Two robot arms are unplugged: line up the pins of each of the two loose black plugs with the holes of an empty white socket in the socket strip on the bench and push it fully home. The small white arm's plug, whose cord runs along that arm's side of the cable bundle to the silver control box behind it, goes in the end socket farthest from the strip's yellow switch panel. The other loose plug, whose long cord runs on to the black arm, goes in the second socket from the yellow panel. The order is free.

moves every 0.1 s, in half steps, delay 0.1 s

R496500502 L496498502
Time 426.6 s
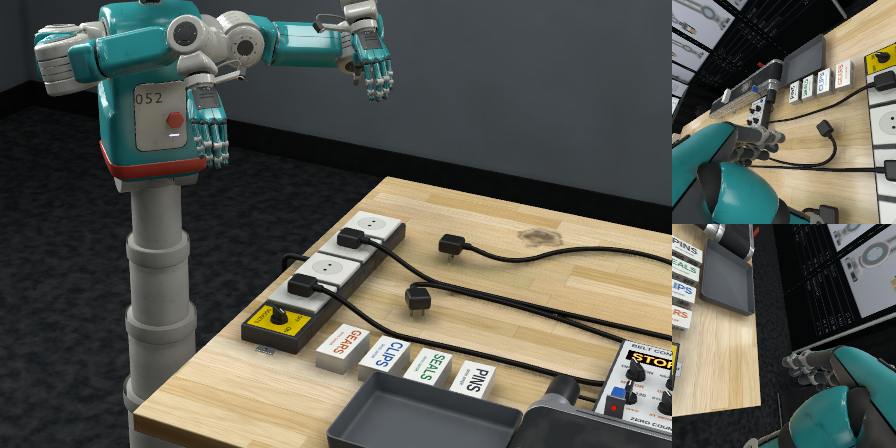C526 R458650621500600500533500406064t510492581i514569582m503570583r492570580l481569568e400629651 L514648686500600500467500594064t510508581i514431582m503430583r492430580l481431568e511647742

R496502502 L496502502
R496512502e504508501 L497512503e501514496
R496524502e503520500 L497524503e502528494
R497534503e503532500 L496534502e501538493
R497544503e501538498 L496544502e501548493
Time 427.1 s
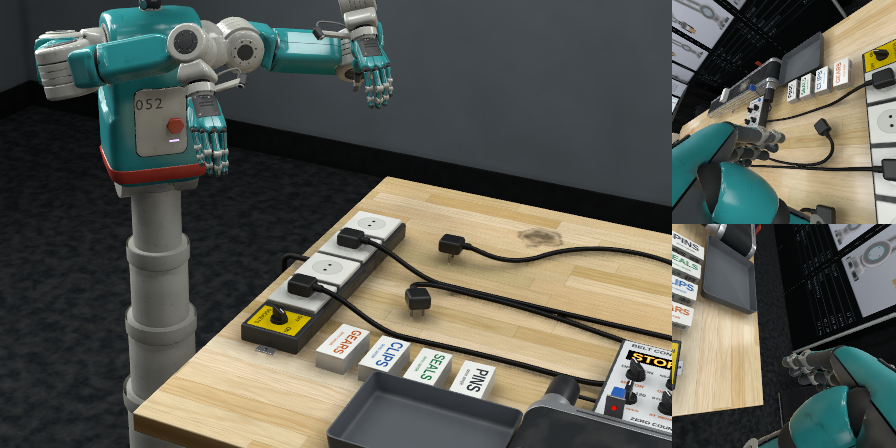C526 R458654621500600500533500406064t510492581i514569582m503570583r492570580l481569568e400631651 L514652686500600500466500594064t510508581i514431582m503430583r492430580l481431568e511651742

R496550502e500542497 L496550502e499556492
R496542502e501538498 L497542503e501546493
R495540503e504538498 L497540503e502544494
R496542505e504542498 L497540503e502544494
R497546503e504546498 L496544502e501548493
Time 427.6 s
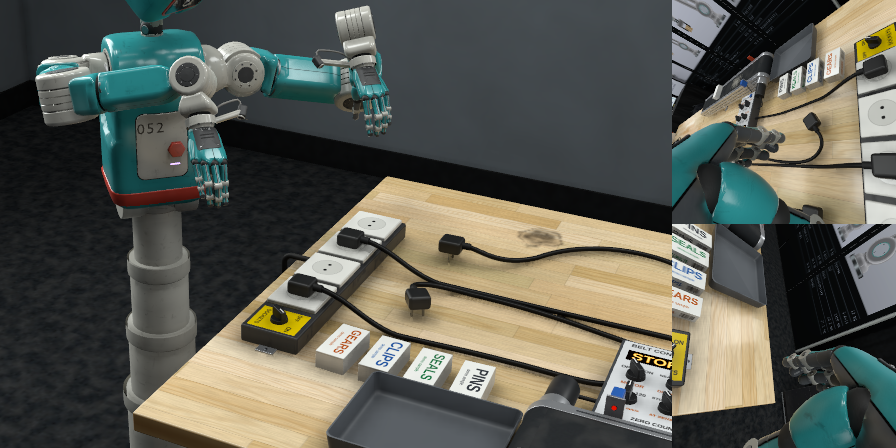C526 R458666621500600500533500406064t510492581i514569582m503570583r492570580l481569568e400641650 L514664685500600500467500594064t510508581i514431582m503430583r492430580l481431568e511664740

R496544502e504546498 L496544502e501548493
R496542502e503544497 L496544502e502546494
R496542502e504544498 L497542503e501546496
R496544502e503546497 L497544503e501548493
R496544502e503544497 L496542502e501546493
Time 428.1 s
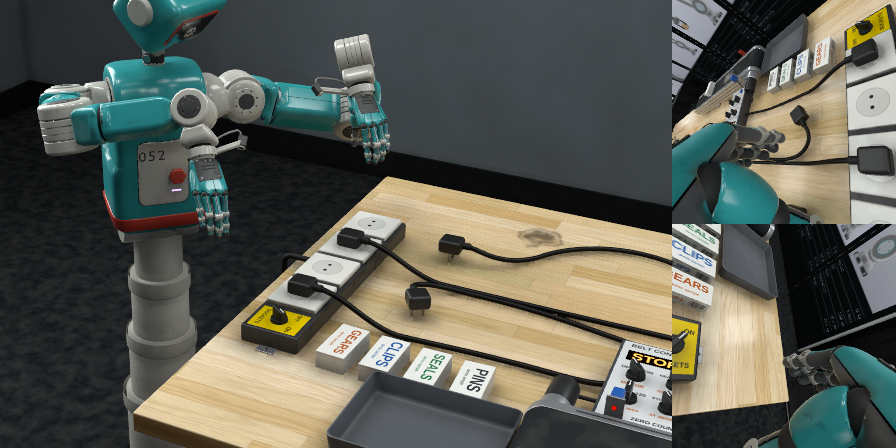C526 R458680621500600500533500406064t510492581i514569582m503570583r492570580l481569568e399655649 L514677685500600500466500594064t510508581i514431582m503430583r492430580l481431568e511681738

R496542502e503542497 L496542502e501544493
R497542503e503542497 L497542503e502544494
R497542503e504544495 L497544503e502546494
R497542503e504544495 L497542503e501546493
R496536502e503538497 L496536502e502540491
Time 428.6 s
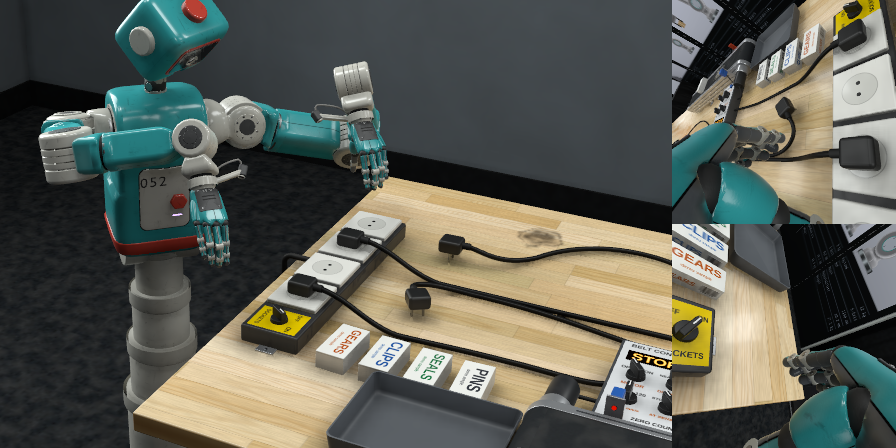C526 R458691621500600500533500406064t510492581i514569582m503570583r492570580l481569568e399666648 L514689685500600500467500594064t510508581i514431582m503430583r492430580l481431568e511694736

R496526502e504534498 L496526502e505530494
R497514503 L497514503e504518495
hold
hold
R495500503
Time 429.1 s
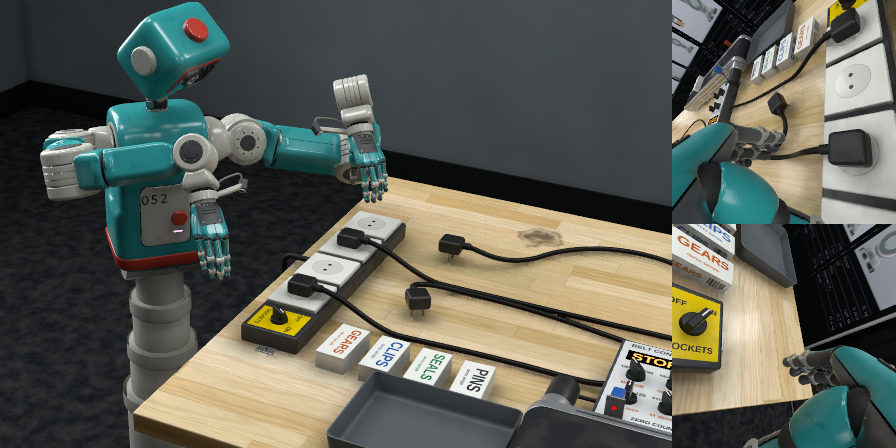C526 R458695621500600500533500406064t510492581i514569582m503570583r492570580l481569568e399670648 L514693686500600500466500594064t510508581i514431582m503430583r492430580l481431568e512698735

L496500502
hold
L500500494497494500500
L509504481496480502500e502482510
L514506469495470503500e504468511
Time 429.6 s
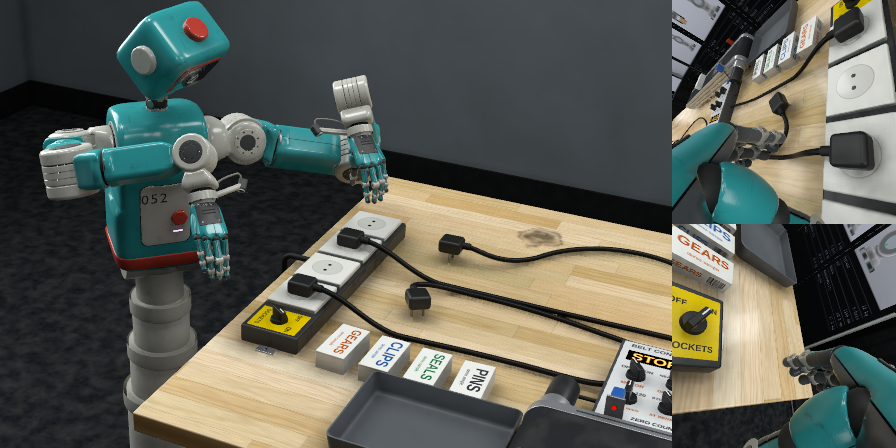C526 R458695621500600500533500406064t510492581i514569582m503570583r492570580l481569568e399670648 L515693683499600499461501592064t510508581i514431582m503430583r492430580l481431568e512697736

L516506464493464505500e505462507
L516504461490462505500e505458504
L515504462490464505500e503442505
L515506462492464503500
L515506462492462503500
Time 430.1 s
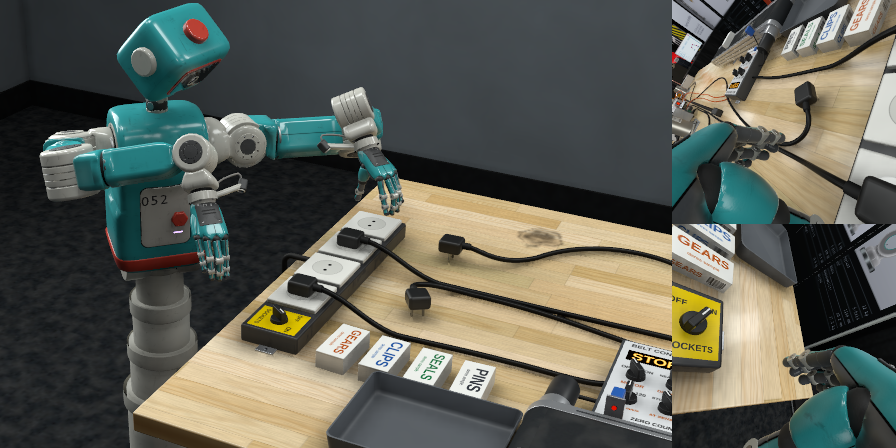C526 R458695621500600500533500406064t510492581i514569582m503570583r492570580l481569568e399670648 L519695672496600491432504574064t510508581i514431582m503430583r492430580l481431568e513683738

L517506462490462505500
L517506462490462505500
L516504464492464503500
L515504462492464503500
L515504462490462505500
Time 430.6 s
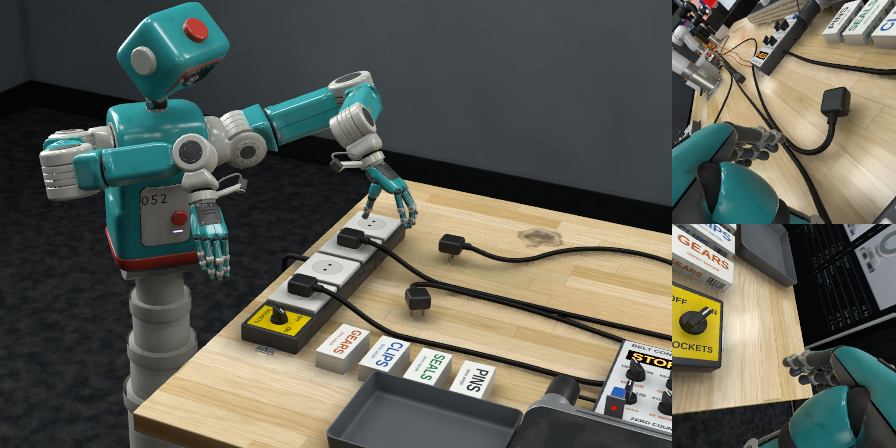C526 R458695621500600500533500406064t510492581i514569582m503570583r492570580l481569568e399670648 L524697661497598483411505546064t510508581i514431582m503430583r492430580l481431568e510665730

L515504462490462505500
L515506462492464503500
L516506461492464503500
L516506461492462503500
L516506461492462503500
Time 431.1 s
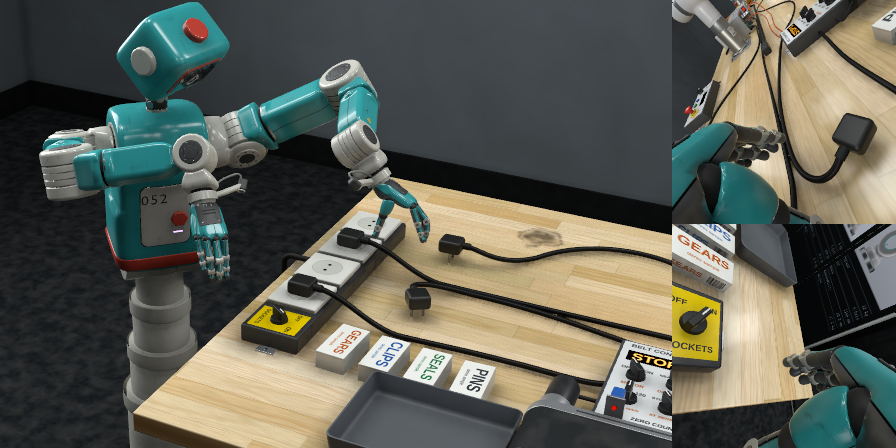C526 R458695621500600500533500406064t510492581i514569582m503570583r492570580l481569568e399670648 L529698651499597475401504516064t510508581i514431582m503430583r492430580l481431568e507659719

L517510456492464503500
L521520449492468503500
L521528449493476502500e486538422
L516532458496486502500
L510526474
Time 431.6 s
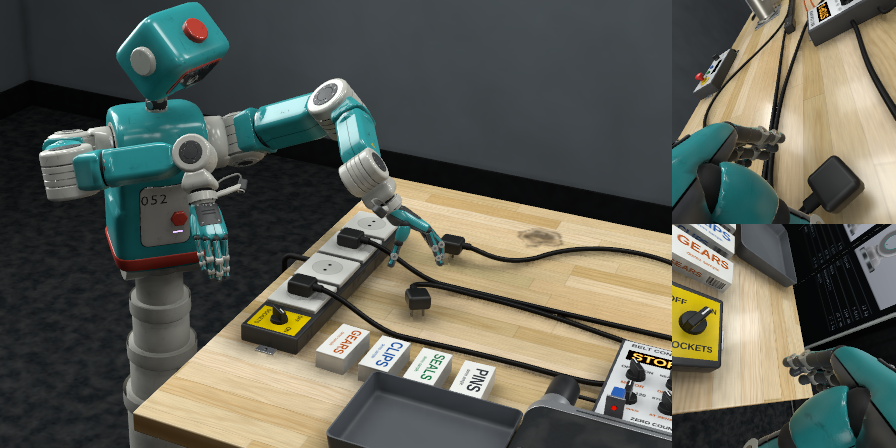C526 R458695621500600500533500406064t510492581i514569582m503570583r492570580l481569568e399670648 L535705637504595470401500487064t510508581i514431582m503430583r492430580l481431568e502664698

L504510490
hold
hold
hold
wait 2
L493496505
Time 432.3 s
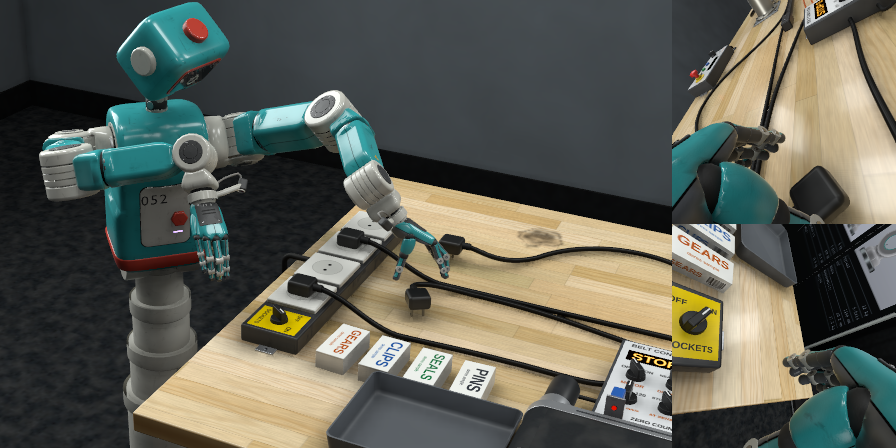C526 R458695621500600500533500406064t510492581i514569582m503570583r492570580l481569568e399670648 L536706635504595470401500487064t510508581i514431582m503430583r492430580l481431568e501665696

L492496506
hold
hold
L497512503t500498501i500502501m500502500r500502500l500502501
L497528503t500495501i500505501m500505500r500505500l500504502
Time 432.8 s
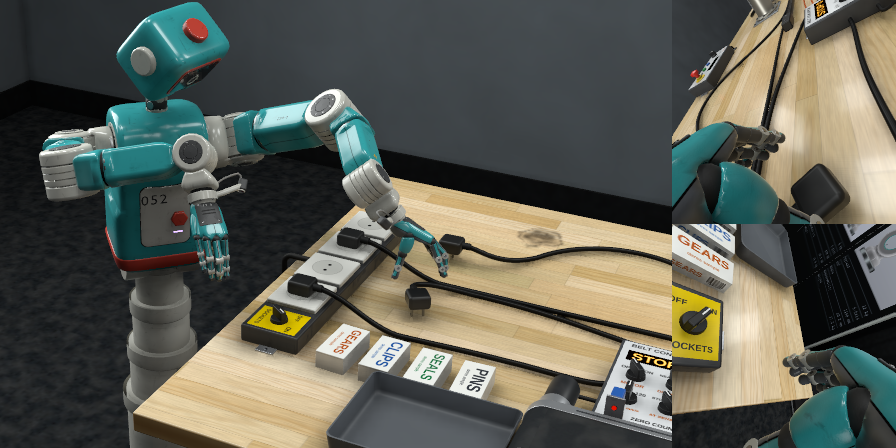C526 R458695621500600500533500406064t510492581i514569582m503570583r492570580l481569568e399670648 L536707635504595470401500487064t510507581i514431582m503430583r492430580l481432568e501665696

L497538503r500505500l500503502
L496540502t500495500i500505500m500505500r500505500
L496532502t500496500i500504500m500505500r500505500l500501501
L496524505t500496500m500505500r500505500l500503501
L496512505t500495500i500504500m500505500r500505500l500504502
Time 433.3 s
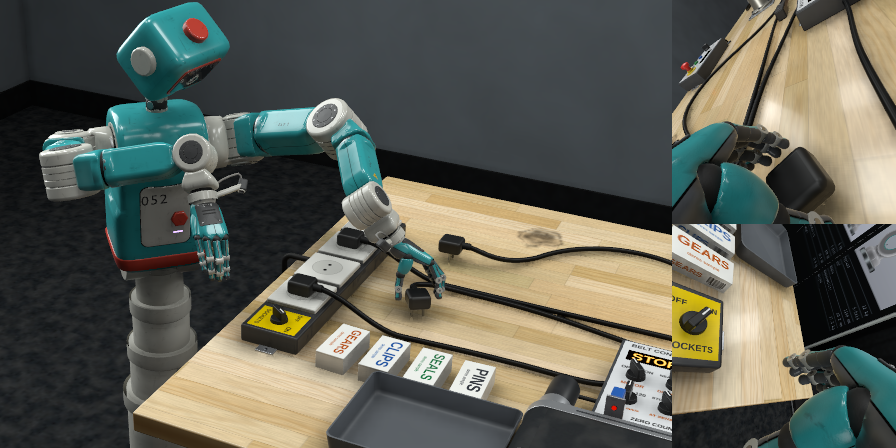C526 R458695621500600500533500406064t510492581i514569582m503570583r492570580l481569568e399670648 L536715635504595470401500487053t510500582i514438583m503438583r492438580l481435570e502668695

Lm500505500r500505500
Lt500496500i500503500m500505500r500505500l500507502
Lt500496500i500504500m500505500r500505500l501505501
Lt500496500m500505500r500505500l500506501
Lt500496500i500504500m500505500r500505500l500504500
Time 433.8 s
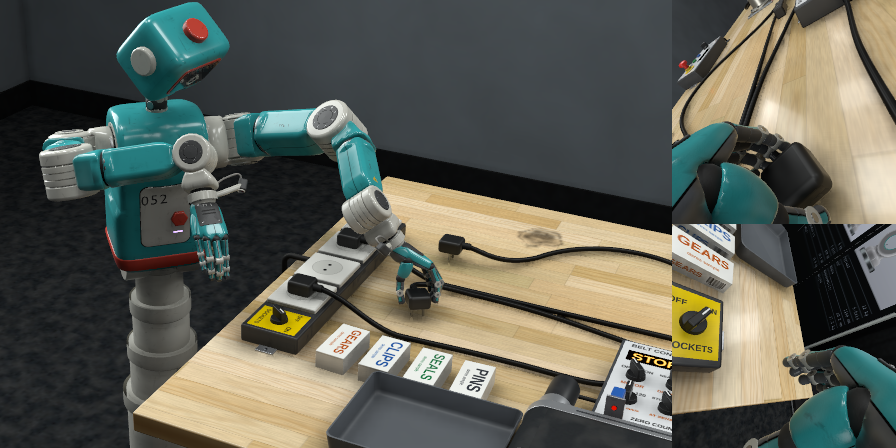C526 R458695621500600500533500406064t510492581i514569582m503570583r492570580l481569568e399670648 L536717635504595470401500487039t510494582i514444583m503446583r492446580l482444572e502669694

Lt500496500i500504500m500505500r500505500l500504500
Lt500496500i500504500m500505500r500505500l500504500
Lt500501500i500504500m500501500r500501500l500504500
Li500505500m500499500r500499500l500504500
Li500506500l500504500
Li500504500l500504500
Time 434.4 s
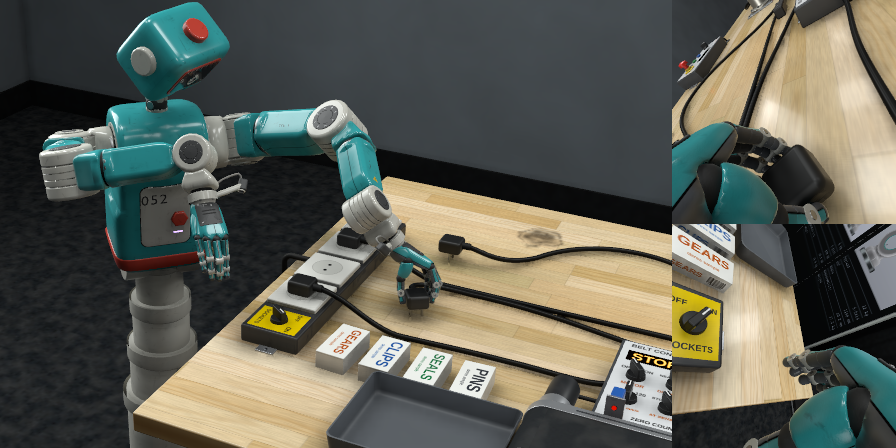C526 R458695621500600500533500406064t510492581i514569582m503570583r492570580l481569568e399670648 L536717635504595470401500487035t510494582i514450583m503449583r492449580l482451572e502669695

Lt501480497i500510498m500506499r500503500
Lt504462486i499518493m500512496r500505499
L496494505t506453473i499526488m500515494r500507499
L492478506t506455474m500514495r500507498
L488460508500502500500t506456473i500530486m501517494r501508498l500503500
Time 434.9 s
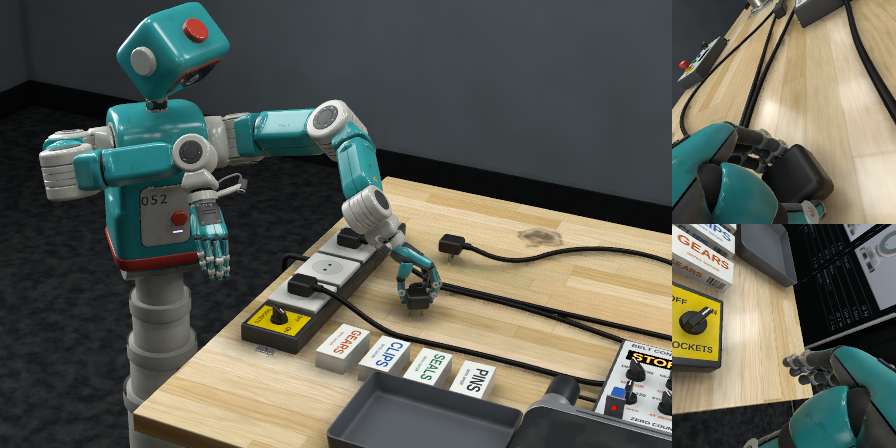C526 R458695621500600500533500406064t510492581i514569582m503570583r492570580l481569568e399670648 L536716635504595470401500487030t510490582i514451583m502450582r491450580l482454572e502668695

L479446511500510500500
L474442517500520500500
L473454519498530499500t506455472i499529487r500507499
L474472517500534497500
L477484514501536498500
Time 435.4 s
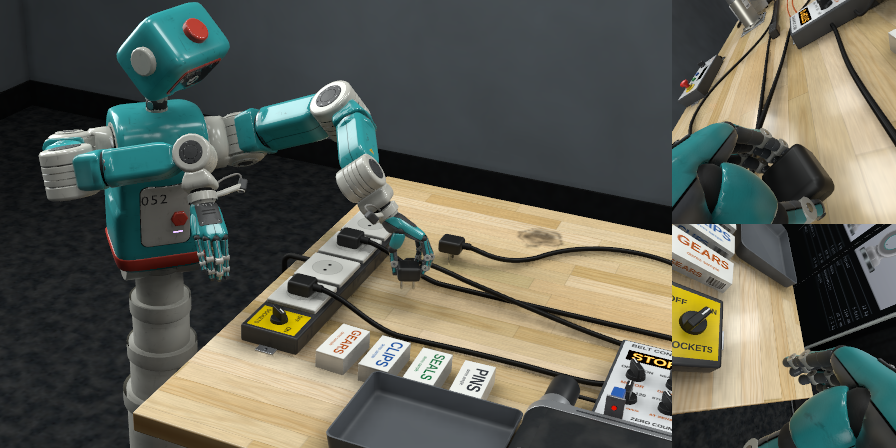C526 R457695621500600500533500406064t510492581i514569582m503570583r492570580l481569568e399670648 L531704638499595469400501504030t510491582i514451583m503451583r492450580l482457572e504662704

L478488513501536498500
L478492513501536498500
L477496514501538498500
L478498513501538498500
L480496514500536497500
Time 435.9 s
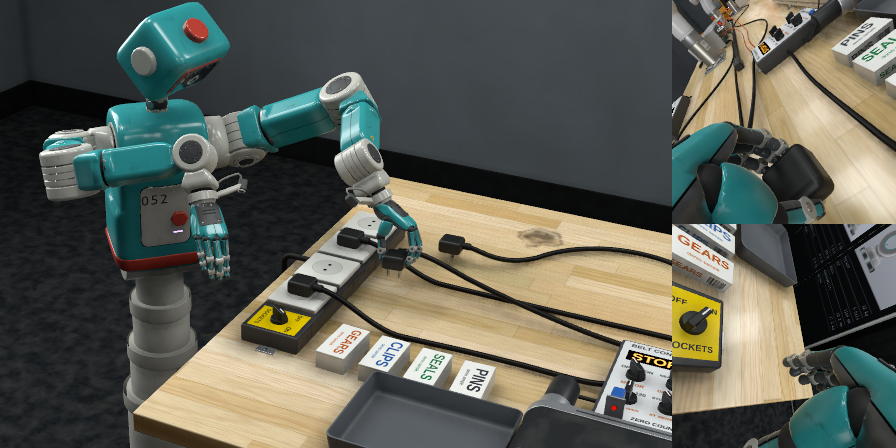C526 R458695621500600500533500406064t510492581i514569582m503570583r492570580l481569568e399670648 L525702641490595472407502538030t510491582i514451583m503451583r491450580l482457572e508663713

L480498514500536497500
L478498513501536498500
L479498511500538500500
L479498511500538500500
L480498514501536498500i499529486m500516494r501508498
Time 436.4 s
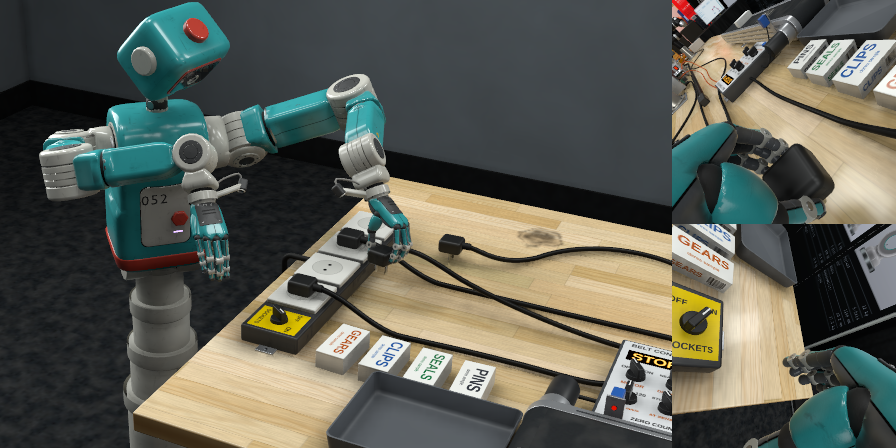C526 R458695621500600500533500406064t510492581i514569582m503570583r492570580l481569568e399670648 L521702644483596477425503566030t511490582i514451583m503451583r491450581l482457572e510666720

L478498513500536497500
L478498513500538497500
L478498513501538498500
L478498513501538498500
L479498511501538498500
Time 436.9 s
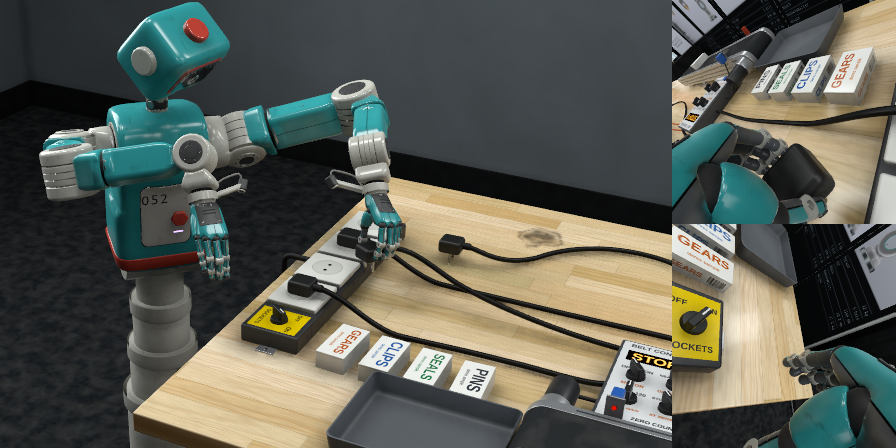C526 R458695621500600500533500406064t510492581i514569582m503570583r492570580l481569568e399670648 L516702647478596483449503586030t512490582i514451583m502451583r492451580l482457572e512669723

L478498513501536498500
L477496511501536498500
L477498511500538497500
L478498513500538497500t502456472i500530486
L478498513500538500500
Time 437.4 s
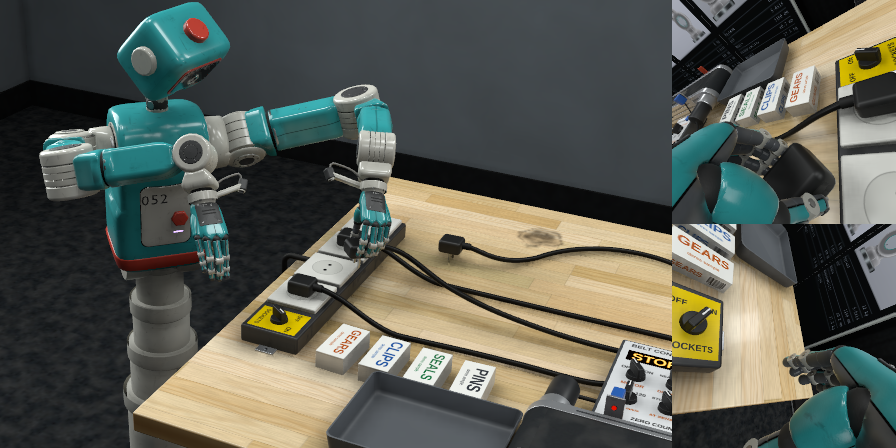C526 R458695621500600500533500406064t510492581i514569582m503570583r492570580l481569568e399670648 L511702650475597492481503598029t514490582i513451583m502452583r492452580l482457572e512671724

L478498513501538498500
L478498513500538497500t500456472m502515494
L477498511501538498500
L477498511501538498500
L475498513501538498500
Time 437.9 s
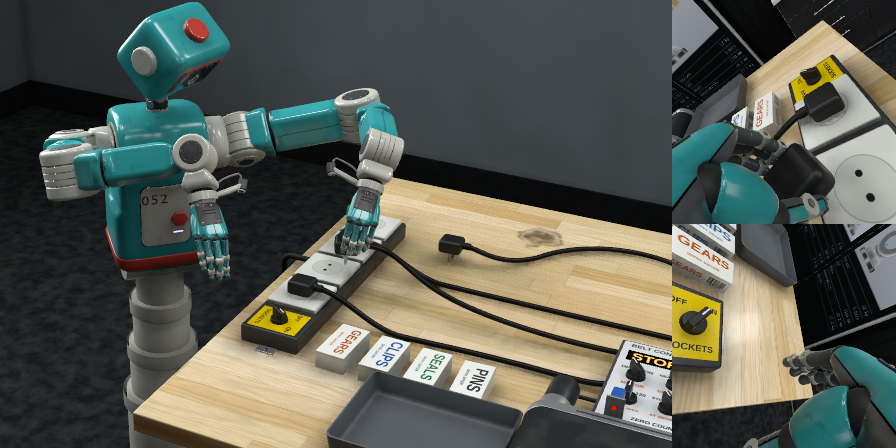C526 R458695621500600500533500406064t510492581i514569582m503570583r492570580l481569568e399670648 L506702653475597503518502598029t513490582i512451583m503451583r492452580l482457572e513672722

L474500514501538498500
L474502514498536499500
L474508514498530499500
L476512516501520498500t500456472
L482508511501512498500
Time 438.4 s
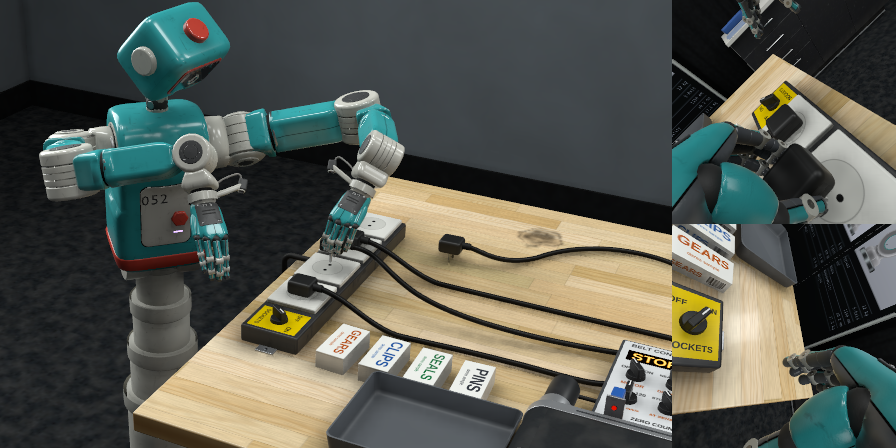C526 R458695621500600500533500406064t510492581i514569582m503570583r492570580l481569568e399670648 L500704656478597509547502588030t512490582i512451583m503451583r492452580l482457572e513673721

hold
hold
hold
hold
hold
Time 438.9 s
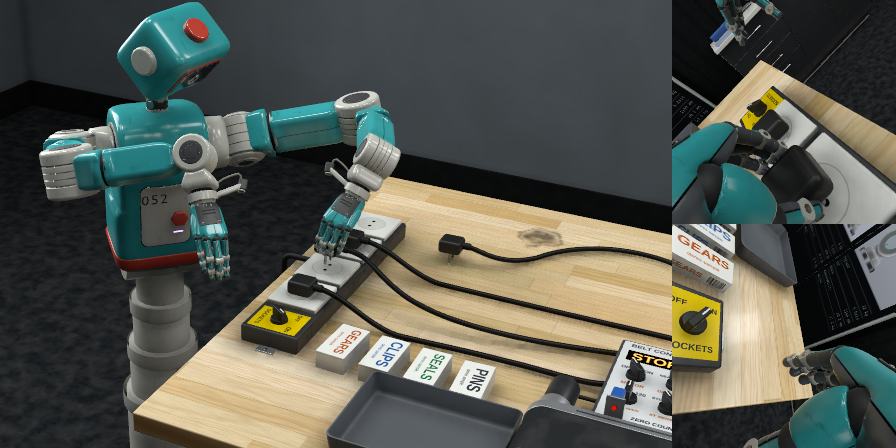C526 R458695621500600500533500406064t510492581i514569582m503570583r492570580l481569568e399670648 L499705657479597511549501587030t509491582i513451583m503451583r492451580l482457572e513673721

L496500502498500499500
L494504500497498495500
L492506501497496492500
L493506502497498495500t505455473i500528487
L496504502
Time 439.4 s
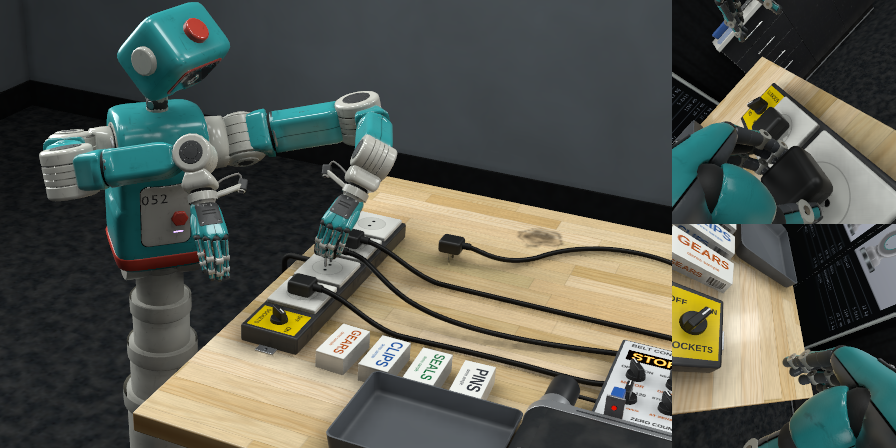C526 R458695621500600500533500406064t510492581i514569582m503570583r492570580l481569568e399670648 L499706656482598508547501588030t508491582i513452583m503451583r492451580l482457572e513673722

L496504502
L496504502
L496506502
L495506503
L495506503
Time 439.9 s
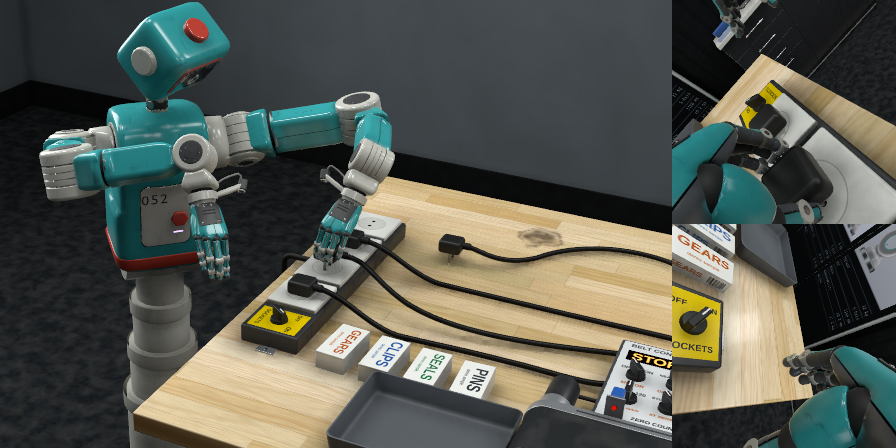C526 R458695621500600500533500406064t510492581i514569582m503570583r492570580l481569568e399670648 L499708656482598508547501588030t508491582i514452583m503451583r492451580l482457572e513674722

hold
hold
hold
hold
L497506503
L497510503
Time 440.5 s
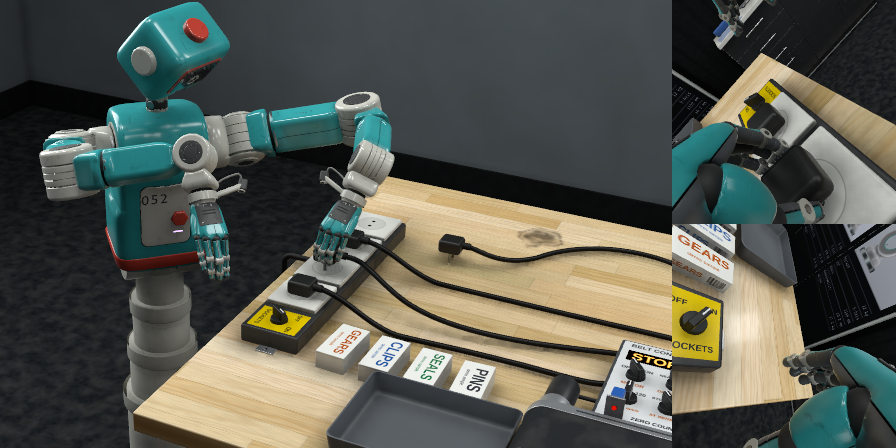C526 R458695621500600500533500406064t510492581i514569582m503570583r492570580l481569568e399670648 L499708656483598508547501588030t509491582i514452583m503451583r492451580l482457572e513674722

L495514503
L496514505
L496514505t505455473r501506499
L496514505
L496516505500504500500
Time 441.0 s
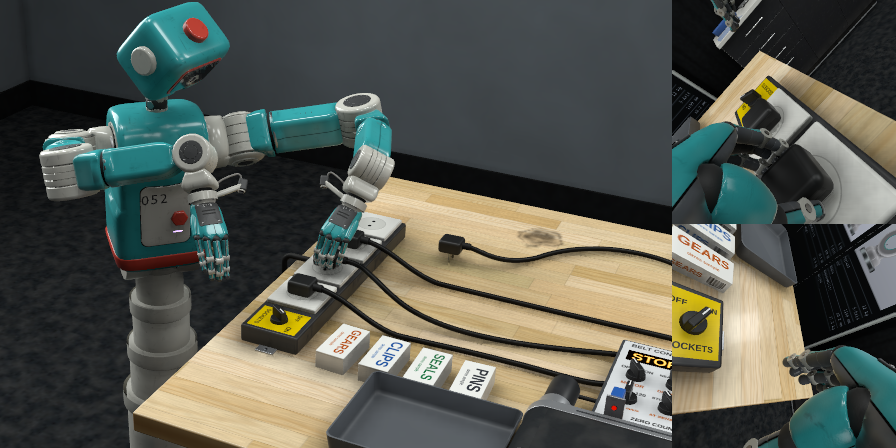C526 R458695621500600500533500406064t510492581i514569582m503570583r492570580l481569568e399670648 L499711656483598507547502588030t510491582i514452583m503451582r492451580l482457572e513675722

L496518505
L496522505
L498524506t505455472r500506499
L496526507
L496524507503504500500
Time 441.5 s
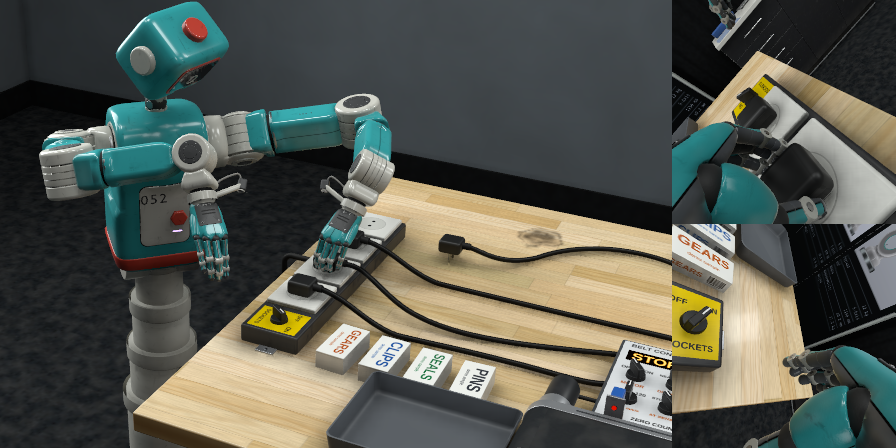C526 R457695621500600500533500406064t510492581i514569582m503570583r492570580l481569568e399670648 L499712656483598507548502588030t512491582i514452583m503452582r492452580l482457572e513675721

L496528507
L496530507
L497498503500500500500
hold
L496502505
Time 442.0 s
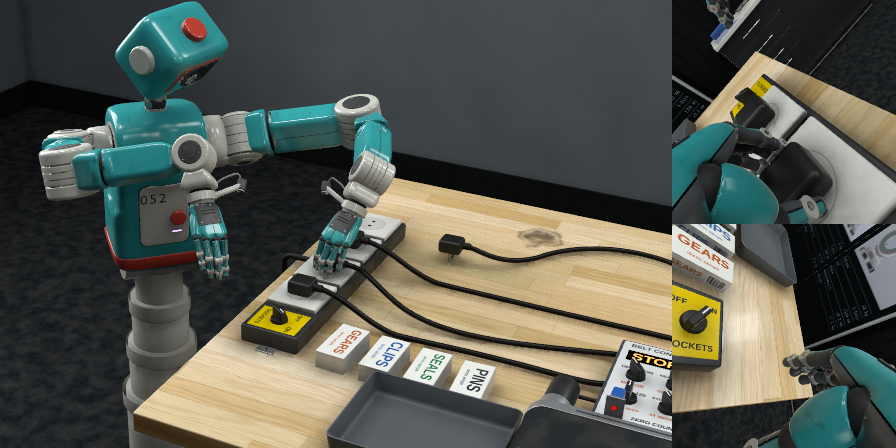C526 R458695621500600500533500406064t510492581i514569582m503570583r492570580l481569568e399671648 L499712656483598507549502587030t513491581i514452583m503452582r492452580l482457572e513675721

hold
Lt504455473r500507498
hold
L495502506503500500500t501466487i499519494m500510497r500504499
L493498508t500491499i500505499m500502499r500501500
Lt500502500i500499500m500499500r500498500l500498500
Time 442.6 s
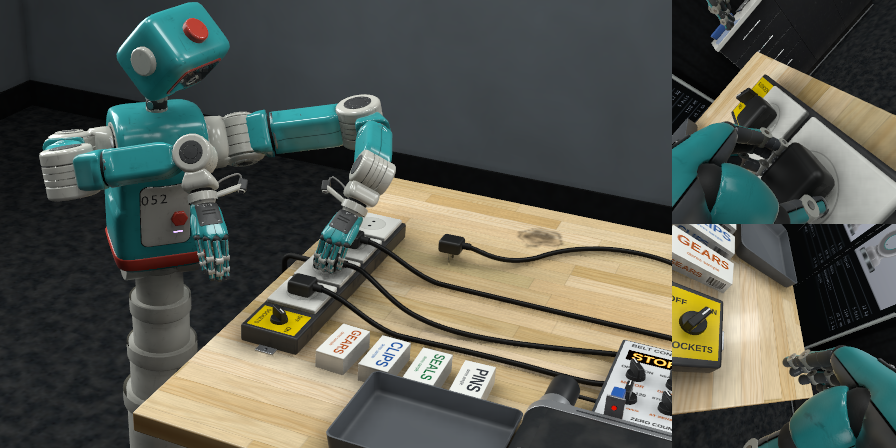C526 R458695621500600500533500406064t510492581i514569582m503570583r492570580l481569568e399670648 L499712656483598508549502587030t513491581i514451583m503451582r492452580l482457572e513675722

L495498506t500504499i500497500m500497500r500497500l500496500
L493492505t500508499i500494500m500494500r501494500l500491500
L495474503t499517499i500482499m500480500r501482500l499480498
L503454505500500497500i500482499m500481500r500482500l500481497
L519442514497498492500t498509500i500488499m500487500l500487496
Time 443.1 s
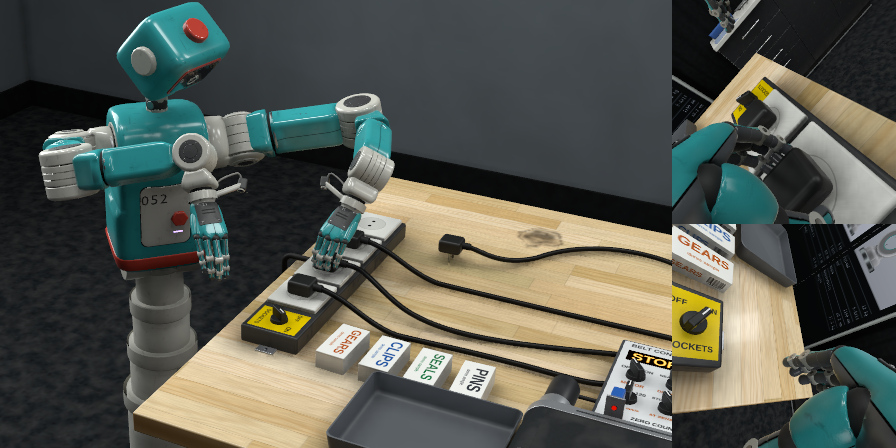C526 R457695621500600500533500406064t510492581i514569582m503570583r492570580l481569568e399670648 L499708657483598508549501587056t512504581i514438583m503438583r492439581l481442572e513674722

L540444527495498488500r500494499l501493496
L561464540492496482500t499499500
L575486548489496477500r500499500
L580498552490496475500t499499500
L580500552491496474500
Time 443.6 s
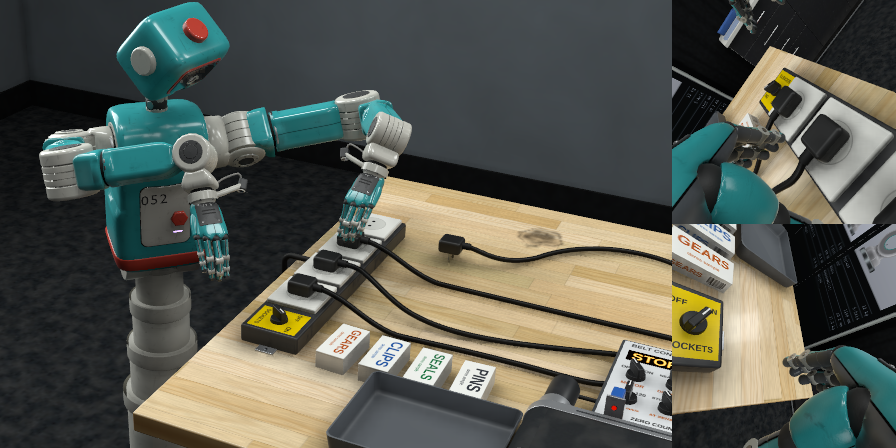C526 R458695621500600500533500406064t510492581i514569582m503570583r492570580l481569568e399670648 L515699665498600500546501589064t510508581i514431582m503430583r492429580l482432567e513677731

L581500550490496472500
L581498550488496474500
L580500552490494475500
L578504550491494476500
L572516545493496481500
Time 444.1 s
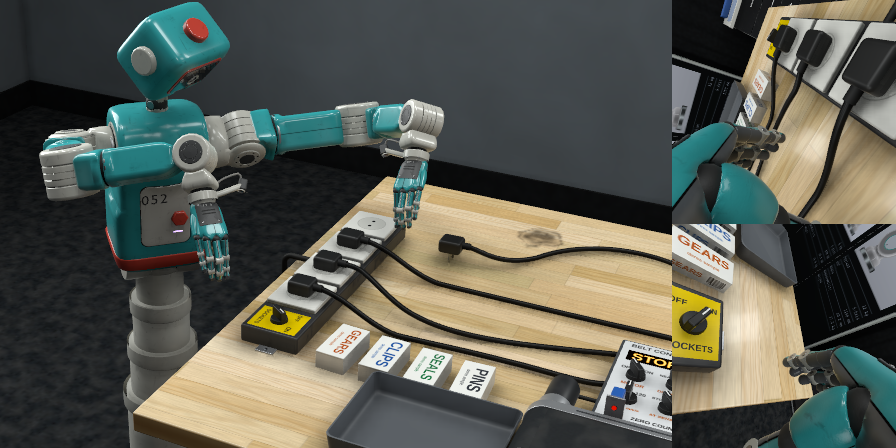C526 R458695621500600500533500406064t510492581i514569582m503570583r492570580l481569568e399670648 L536700676518598492543500590064t510508581i514431582m503430583r492430580l482432567e513683737

L560526537495498488500
L544530528498500493500
L528526519
L511514512
hold
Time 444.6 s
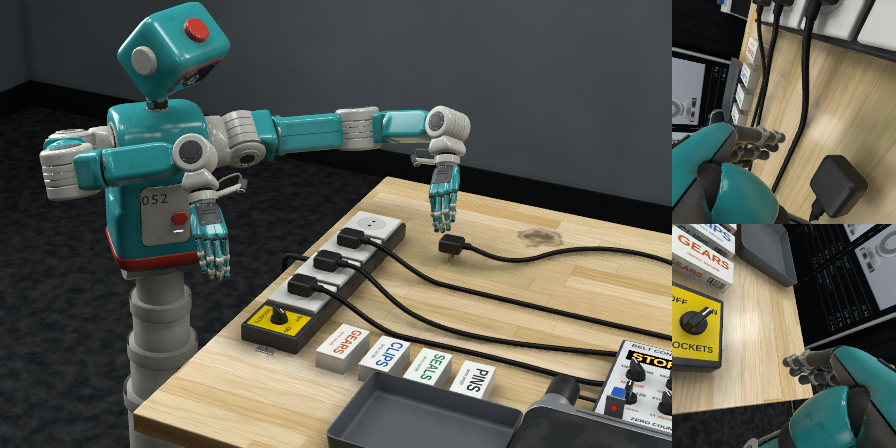C526 R458695621500600500533500406064t510492581i514569582m503570583r492570580l481569568e399670648 L551706685528595488542499591064t510508581i514431582m503430583r492430580l482432567e513685738

hold
hold
L496498502
L497502500t500491501i500505501m500505500r500505500l500516505
L498514499498500499500
L500524497t500492501i500506500m500505500l500514504
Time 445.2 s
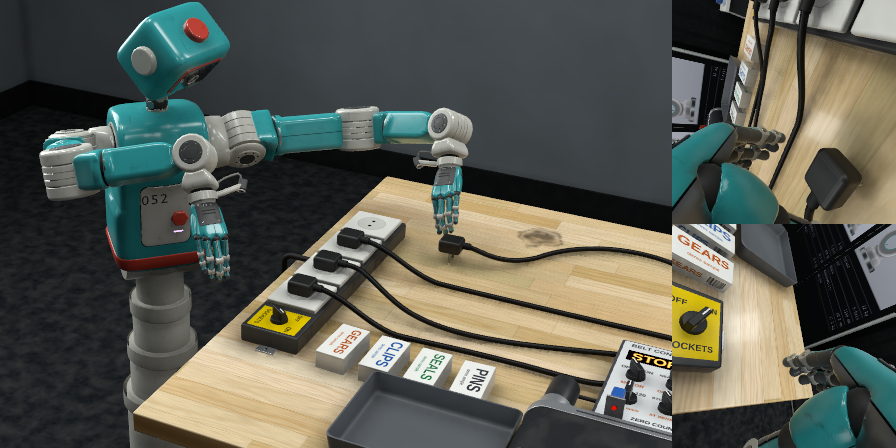C526 R458695621500600500533500406064t510492581i514569582m503570583r492570580l481569568e399670648 L552707685528595488541499591062t510504582i514433583m503432583r492432580l481439570e513685737

L500532497t500494500i500504500m500505500r500504500l501508501
L498536499t500494500i500504500m500505500r500505500
L497530500t500494500i500505500m500505500l500504500
L496520502t500494500m500505500r500505500l500503500
L495508503498502499500t500495500i500504500m500505500r500505500l500504500
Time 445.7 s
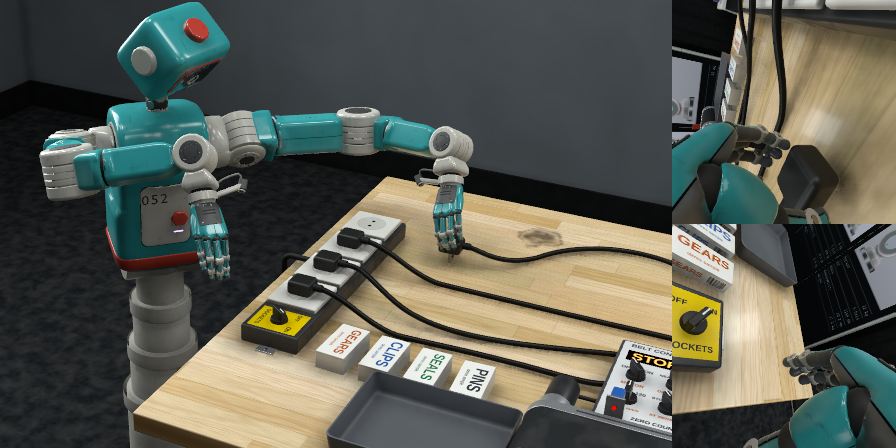C526 R458695621500600500533500406064t510492581i514569582m503570583r492570580l481569568e399670648 L553715684528595488541500591046t510495582i514440583m503439583r492438580l482451572e513686737

Lt500495500i500504500m500505500r500505500l500504500
Lt500496500i500504500m500505500r500505500l500505500
Lt500496500i500504500m500505500r500505500l500506500
Lt500501500i500505500m500505500r500505500l500506500
Lt500497500i500501500m500501500r500505500l500498500
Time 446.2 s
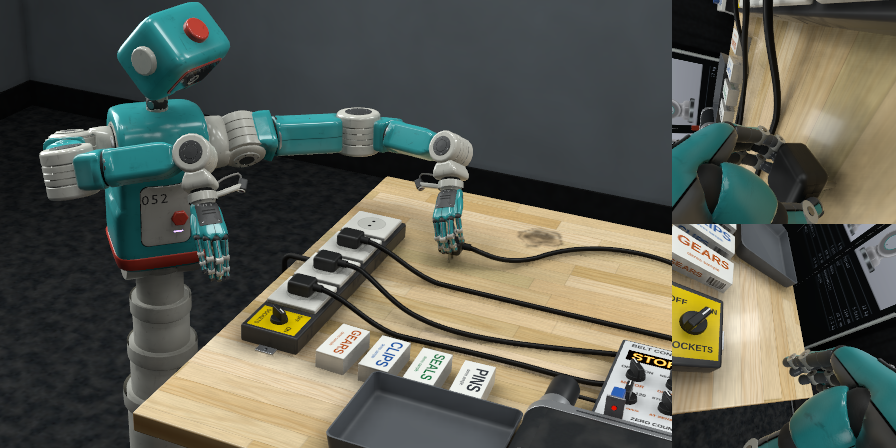C526 R458695621500600500533500406064t510492581i514569582m503570583r492570580l481569568e399670648 L553717684529595487542500591034t510490582i514446583m503446583r492446580l482457572e513686738

L495498503t502476493i500511498m500505499l500490500
Lt505460480i499519495m500509497r500505499
Lt507456472i499525492m500513496r500507498
Lt506458473r500509498
Lt506458472i500529490m500517495l500502499
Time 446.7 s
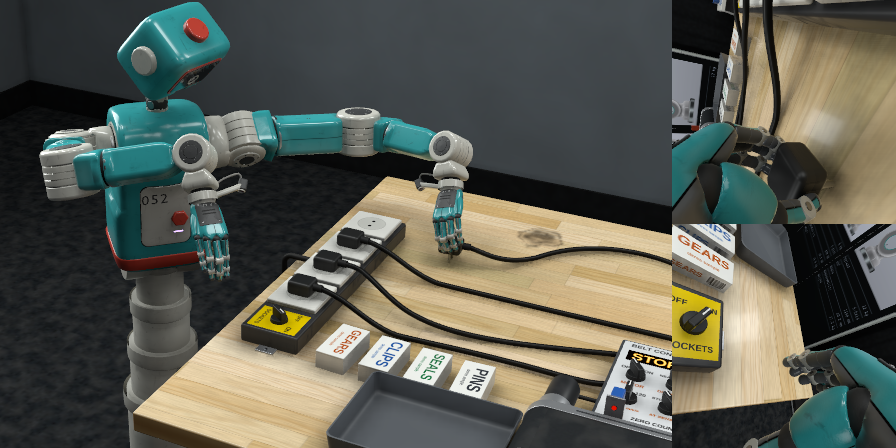C526 R458695621500600500533500406064t510492581i514569582m503570583r492570580l481569568e399670648 L553717684529595487542500591030t511486582i512446583m503447583r491448580l482450573e513686738

Li502529489
hold
Li499528490
hold
hold
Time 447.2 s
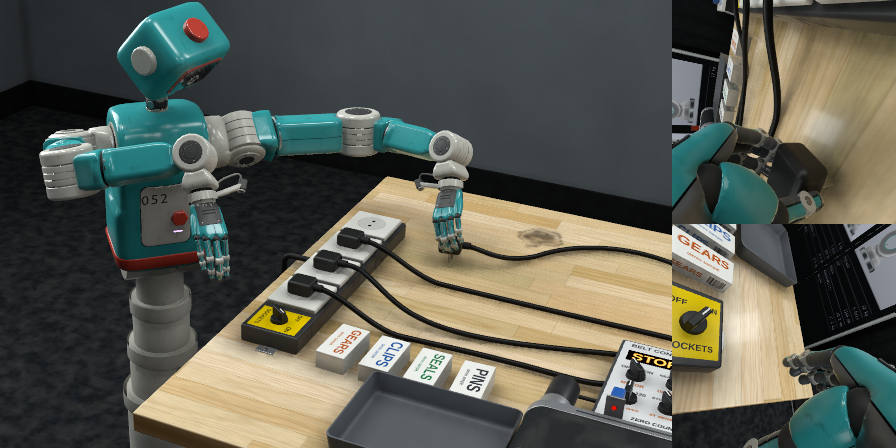C526 R458695621500600500533500406064t510492581i514569582m503570583r492570580l481569568e399670648 L553717684529595487542500591030t512487582i511447582m502448583r491449580l482452572e513686738

L493498502t503458471i504528490m502515495
hold
hold
hold
L490478505t502458471
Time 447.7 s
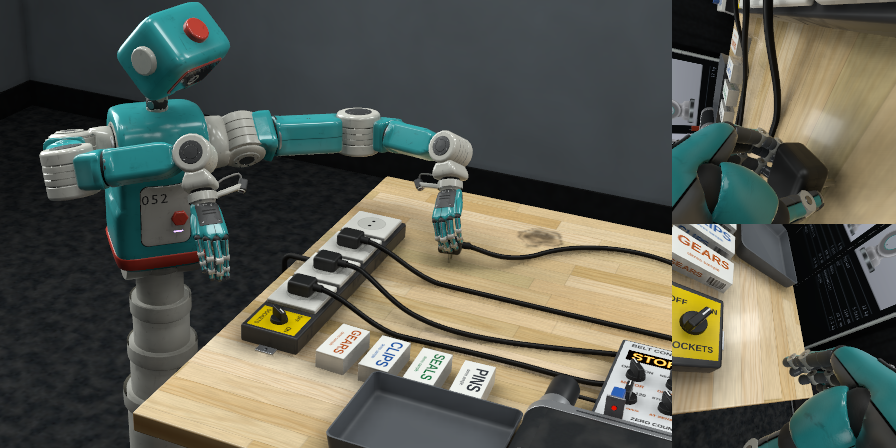C526 R458695621500600500533500406064t510492581i514569582m503570583r492570580l481569568e399670648 L553717684529595487542500591030t512487582i512447583m502448583r491449580l482452572e513686738

L483458507
L471440512
L454432519
L432448528500500503500e489530528
L416472538i500526491r501509498e481546537
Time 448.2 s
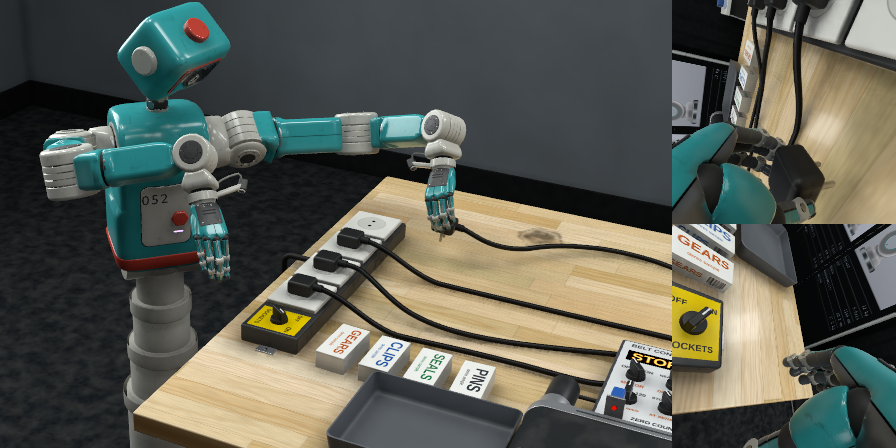C526 R458695621500600500533500406064t510492581i514569582m503570583r492570580l481569568e399670648 L548706686529595487542500591030t504487581i513448582m503447583r491447580l482452572e512689740

L408490541e475556537
L408498539500502500500t516457473i498523492e474552533
L416502535t520457473i492517494r499511498
L428504530t523457472
L446508522t522456470i493517493
